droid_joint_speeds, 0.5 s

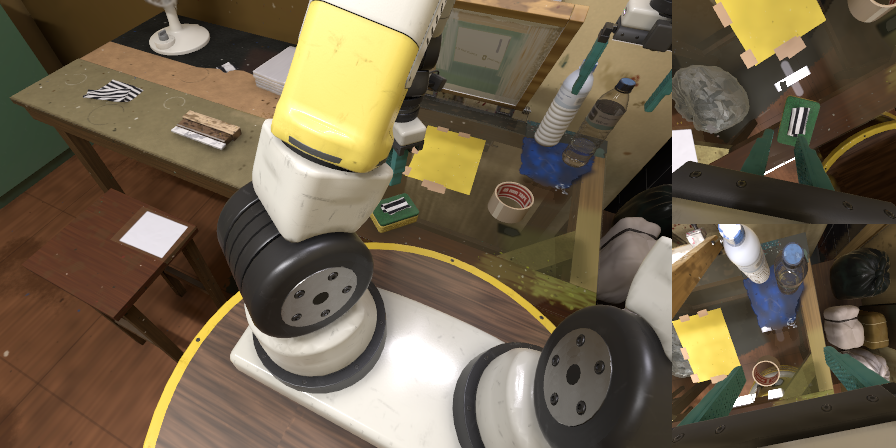R joints -5 36 -5 79 -7 65 4, 677 -162 262, 0 0 -100, 0 -100 0, 110. L joints -35 30 -42 133 26 26 111, 452 167 121, 0 0 -100, -67 -74 0, 32. Camera -69 32 644, 54 27 -80, 44 -90 0

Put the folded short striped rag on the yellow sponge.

[0.00, 0.00, 0.00, 0.00, 0.00, 0.00, 0.00, 0.00, -0.06, -0.14, -0.20, -0.04, -0.18, 0.17, 0.01, 0.00]
